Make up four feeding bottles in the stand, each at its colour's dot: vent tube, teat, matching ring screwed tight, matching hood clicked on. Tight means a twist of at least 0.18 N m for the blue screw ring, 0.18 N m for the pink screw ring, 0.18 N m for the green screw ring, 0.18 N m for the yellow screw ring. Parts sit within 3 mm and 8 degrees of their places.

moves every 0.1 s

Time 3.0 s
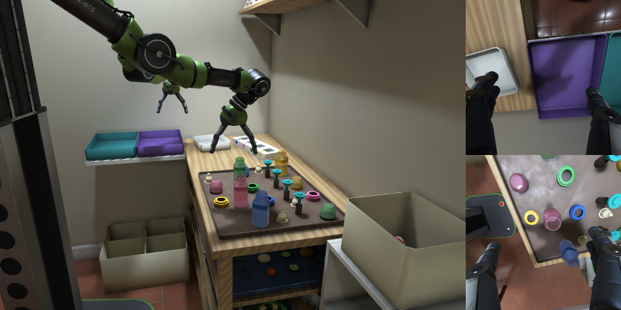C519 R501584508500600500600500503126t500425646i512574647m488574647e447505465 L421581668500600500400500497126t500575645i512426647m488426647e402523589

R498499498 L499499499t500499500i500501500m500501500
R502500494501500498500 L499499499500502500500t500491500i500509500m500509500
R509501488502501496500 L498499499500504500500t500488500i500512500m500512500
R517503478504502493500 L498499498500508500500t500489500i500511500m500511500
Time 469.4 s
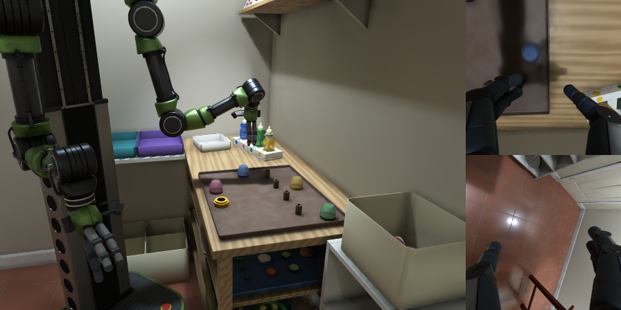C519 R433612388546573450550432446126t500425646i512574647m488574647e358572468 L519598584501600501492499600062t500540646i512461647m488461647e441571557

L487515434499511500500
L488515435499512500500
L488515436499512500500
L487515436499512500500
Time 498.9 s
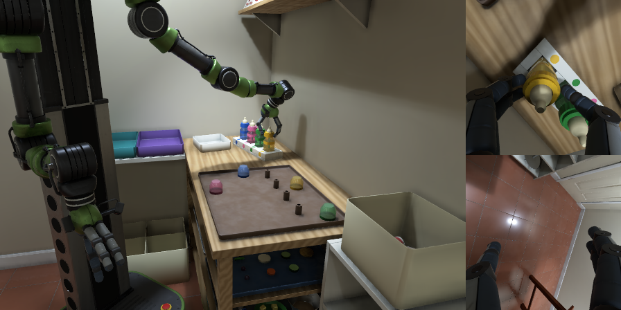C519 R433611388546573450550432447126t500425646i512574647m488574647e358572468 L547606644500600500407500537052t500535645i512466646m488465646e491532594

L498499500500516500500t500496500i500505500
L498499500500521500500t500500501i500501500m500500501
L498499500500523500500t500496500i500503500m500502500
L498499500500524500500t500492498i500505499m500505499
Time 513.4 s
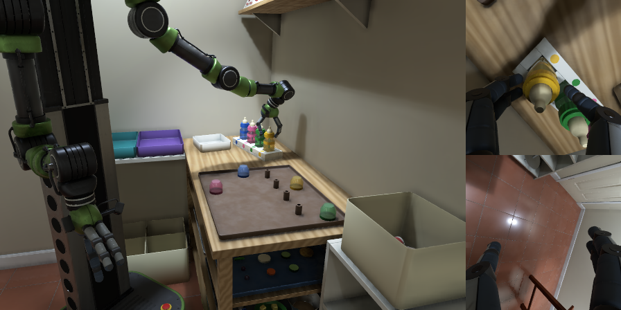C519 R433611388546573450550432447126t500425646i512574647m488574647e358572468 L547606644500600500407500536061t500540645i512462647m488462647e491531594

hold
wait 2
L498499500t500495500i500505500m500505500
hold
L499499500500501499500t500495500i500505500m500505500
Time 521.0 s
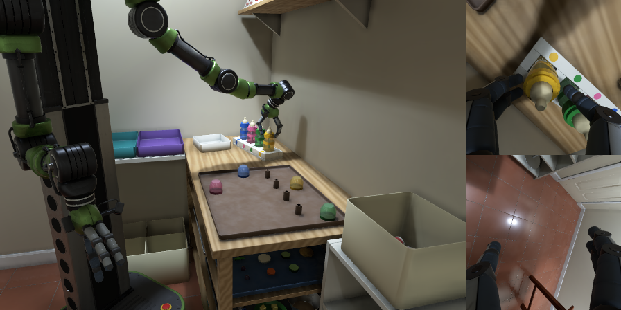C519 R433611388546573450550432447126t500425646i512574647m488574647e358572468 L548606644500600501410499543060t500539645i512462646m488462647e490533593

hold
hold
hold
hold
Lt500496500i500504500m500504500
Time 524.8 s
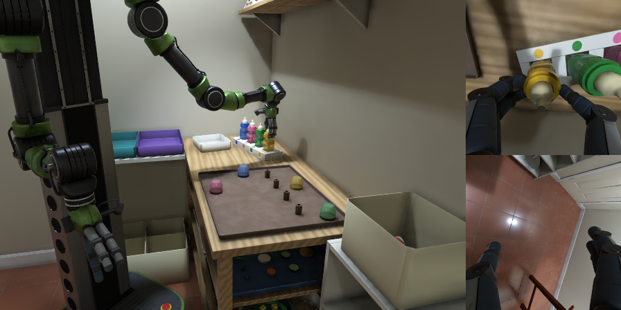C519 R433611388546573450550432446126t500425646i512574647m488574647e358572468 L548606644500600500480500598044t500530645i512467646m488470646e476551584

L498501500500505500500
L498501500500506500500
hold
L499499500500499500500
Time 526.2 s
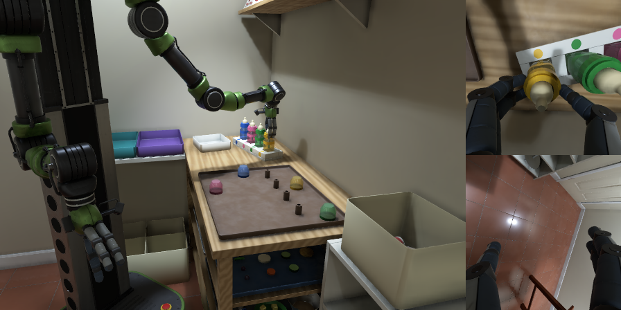C519 R433611388546573450550432447126t500425646i512574647m488574647e358572468 L548606644500600500485500599044t500530645i512467646m488470646e476551584

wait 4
Lt500487497i500512498m500510498
Lt500496500i500504500m500503500
Lt500501500i500499500m500499500
Lt500502500i500498500m500498500
Lt500503500i500497500m500497500
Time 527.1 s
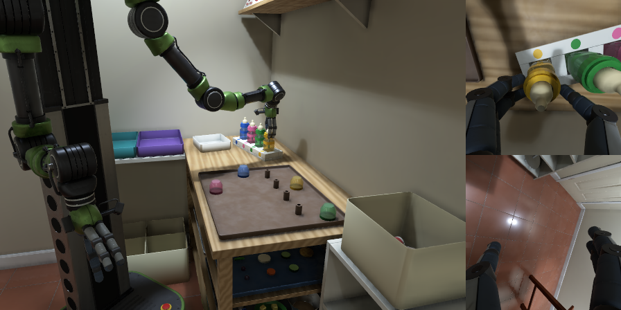C519 R433611388546573450550432447126t500425646i512574647m488574647e358572468 L548606644500600499485500599049t500532645i512465647m488468647e476552584

Lt500505500i500496500m500495500
Lt500509500i500492500m500490500
Lt500508500i500495500
Lm500495500
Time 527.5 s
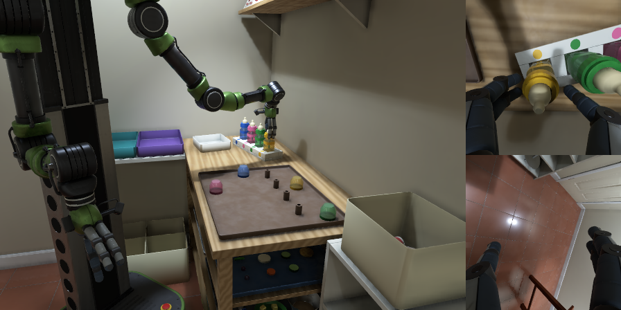C519 R433611388546573450550432447126t500425646i512574647m488574647e358572468 L548606644500600499486500599064t500540645i512459647m488459647e476552584

hold
L499496500
L499488500
L499477500
L498462500
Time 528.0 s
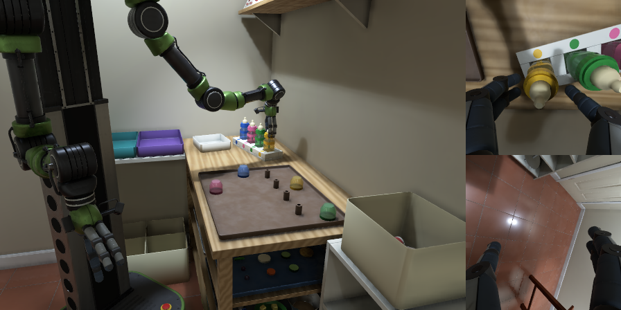C519 R433611388546573450550432447126t500425646i512574647m488574647e358572468 L548603644500600500486500599066t500542645i512459647m488459647e476552584

L496454496
L489458482500502499500
L480471467500505500500
L472487454500507500500
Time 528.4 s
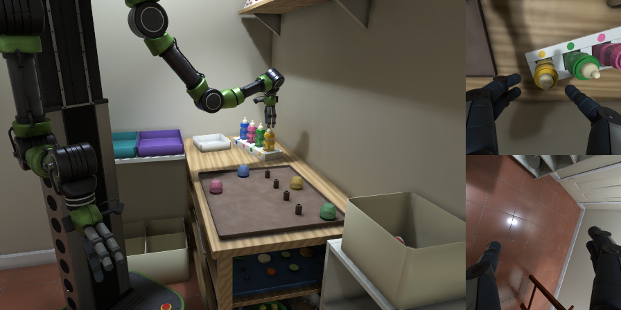C519 R433611388546573450550432447126t500425646i512574647m488574647e358572468 L545590640501600500488500599066t500542645i512459647m488459647e473554582

L468499447500509500500
L467507444500510500500
L468512444500510501500
L469516445500511501500
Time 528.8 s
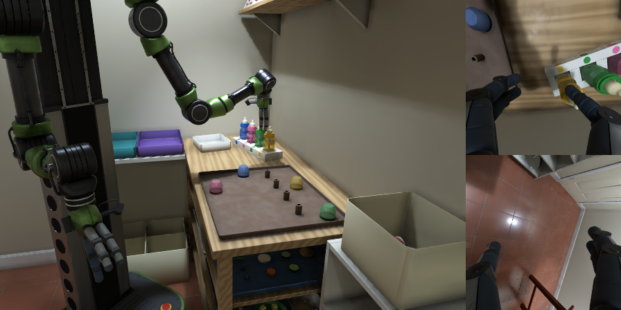C519 R433611388546573450550432446126t500425646i512574647m488574647e358572468 L536590625501600500497500600066t500542645i512459647m488459647e461564571

L470519446499511501500
L470522447499512500500
L470524448499512500500
L470525448500512500500
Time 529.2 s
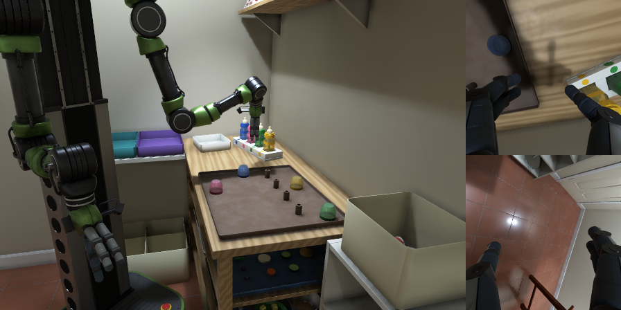C519 R433611388546573450550432447126t500425646i512574647m488574647e358572468 L527597607500600500510500599066t500542645i512459647m488459647e445570561

L470525448500513500500
L471526449500514500500
L473527451499514500500
L478530458499512500500
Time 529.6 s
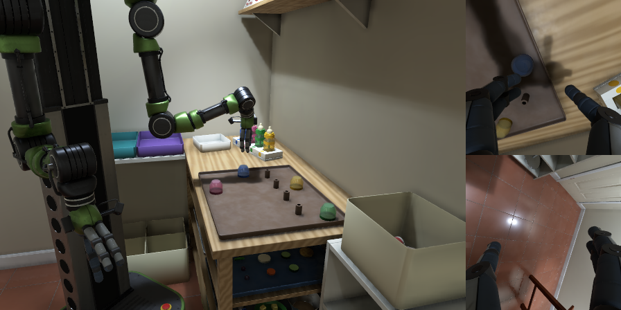C519 R433611388546573450550432446126t500425646i512574647m488574647e358572468 L516607587500600501527499596066t500542645i512459647m488459647e429573555

L483531467499509500500
L490530480499506500500
L495525490
L498517497
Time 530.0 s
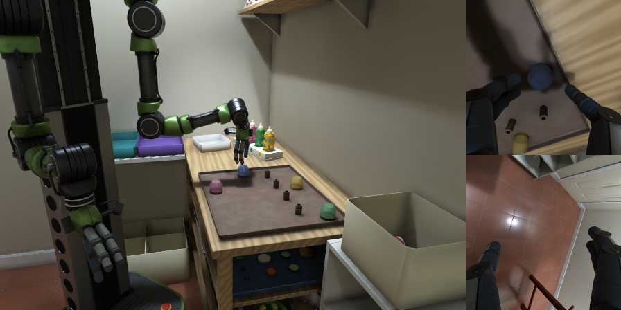C519 R433611388546573450550432446126t500425646i512574647m488574647e358572468 L512617579500600500535500594066t500542645i512459647m488459647e420573554

hold
hold
hold
hold
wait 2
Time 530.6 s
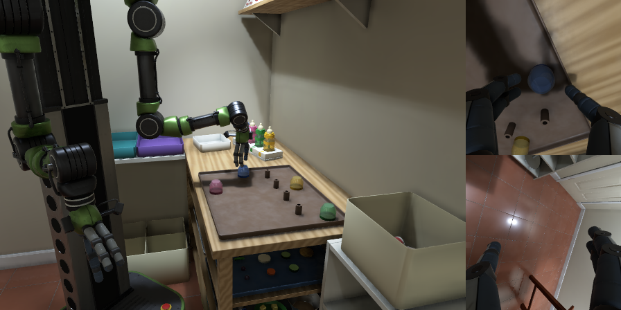C519 R433611388546573450550432446126t500425646i512574647m488574647e358572468 L512619579500600500536500593066t500542645i512459647m488459647e420573554

hold
L500500501
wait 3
L500502500
L500505499
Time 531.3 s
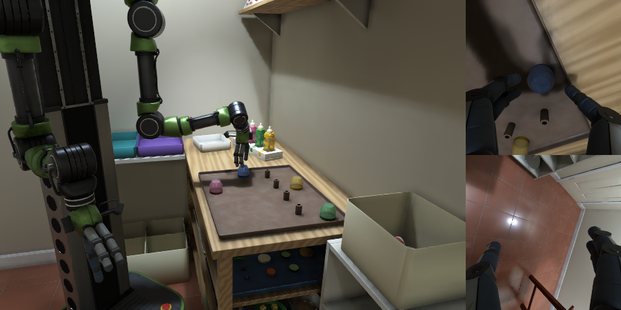C519 R433611388546573450550432446126t500425646i512574647m488574647e358572468 L512620579500600500535500593066t500542645i512459647m488459647e420573554

L501509498
L502512498
L502514498
L501515499
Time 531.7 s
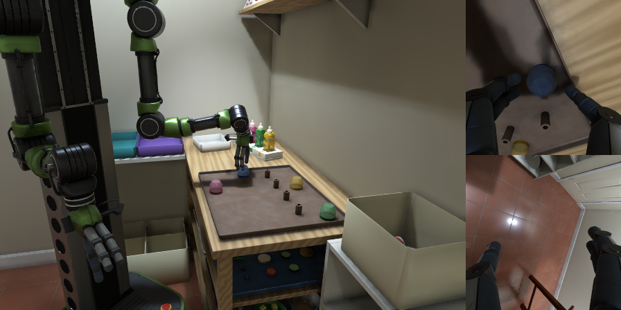C519 R433611388546573450550432446126t500425646i512574647m488574647e358572468 L513623578500600500536500593066t500542645i512459647m488459647e421573554

L500515500
L500513500
L499511500
L499508500
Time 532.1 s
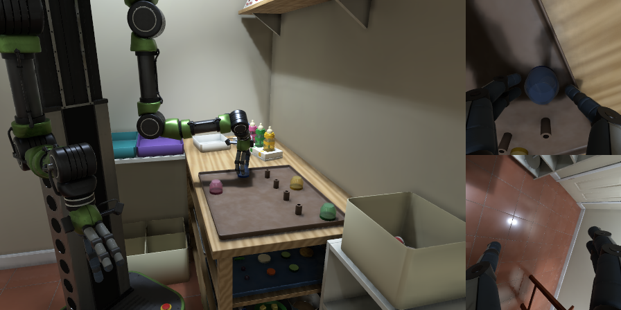C519 R433611388546573450550432446126t500425646i512574647m488574647e358572468 L513628578500600500535500594066t500542645i512459647m488459647e421573554

hold
hold
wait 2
Lt500495500i500505500m500505500
hold
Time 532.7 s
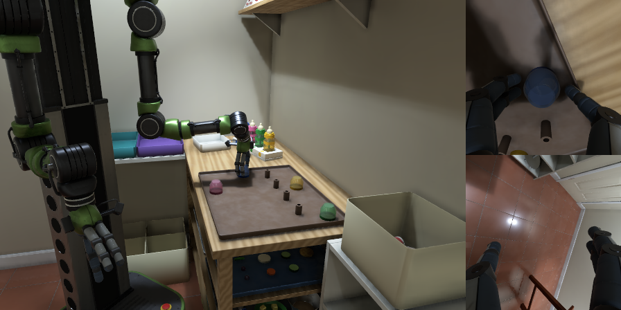C519 R433611388546573450550432446126t500425646i512574647m488574647e358572468 L513629578500600500536500593066t500542645i512459647m488459647e421573554

Lt500495500m500505500
Lt500495500i500505500m500505500
Lt500495500i500505500m500505500
Lt500495500i500505500m500505500
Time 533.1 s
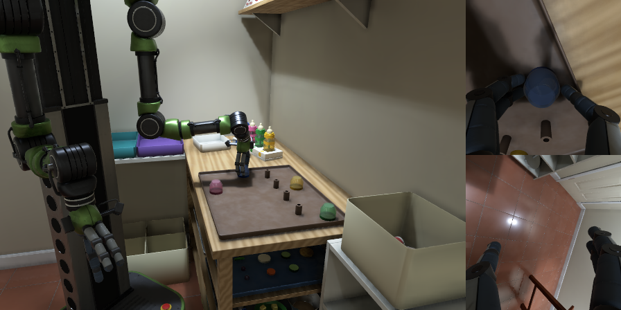C519 R433611388546573450550432446126t500425646i512574647m488574647e358572468 L513629578500600500536500593052t500535645i512465647m488465647e421573554

Lt500495500i500505500m500505500
Lt500495500i500505500m500505500
Lt500501500i500501500m500505500
Lt500495499i500504499m500504499
Lt500489497i500509498m500508498
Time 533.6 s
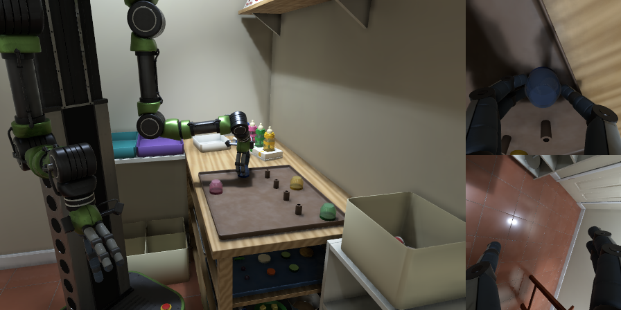C519 R433611388546573450550432446126t500425646i512574647m488574647e358572468 L513629578500600500536500593046t500532645i512469647m488470647e421573554

Lt500483495i500512497m500510497
Lt500484496m500511497
Li500513497
Lm500512498
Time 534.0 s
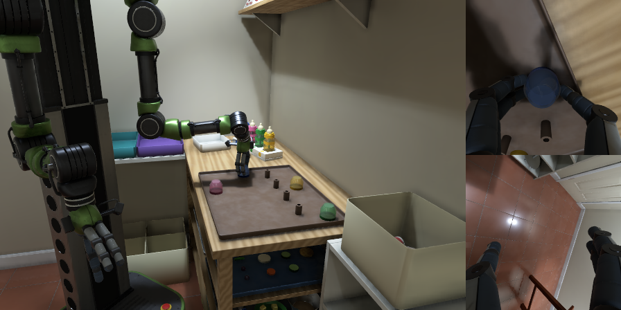C519 R433611388546573450550432446126t500425646i512574647m488574647e358572468 L513629578500600500536500593044t500530645i512469647m488470646e421573554

hold
hold
L500490500
L500479501
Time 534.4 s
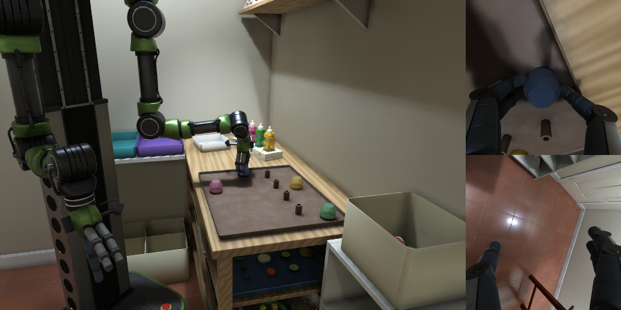C519 R433611388546573450550432446126t500425646i512574647m488574647e358572468 L513628578500600500535500594044t500530645i512469647m488470647e421573554

L500465504500498500500
L499457510500496500500
L498457524500492500500
L497463539500488500500
